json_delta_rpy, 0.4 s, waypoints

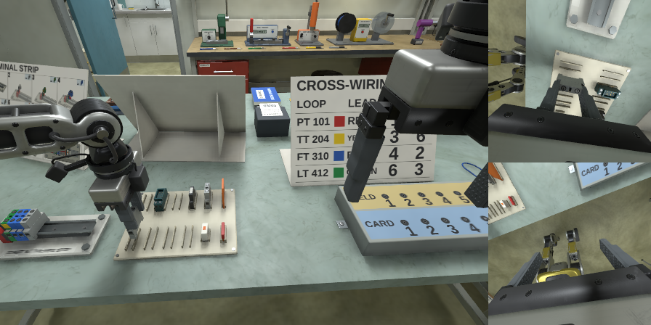R 305 -154 307, 0 0 -100, 0 -100 0, 110. L 439 246 90, 0 0 -100, 99 11 0, 37. Base. Camera 127 4 468, 80 5 -60, 6 -100 0

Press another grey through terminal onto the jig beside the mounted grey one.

{"right": {"position": {"x": 0.1, "y": 0.7, "z": 0.1}}, "left": {"position": {"x": 2.0, "y": 164.6, "z": 0.1}, "rotation": {"roll": 0.0, "pitch": 0.1, "yaw": 0.1}, "grip": 0.25}, "base": {"forward": -0.2, "left": 0.0, "turn_left": 0.0}}
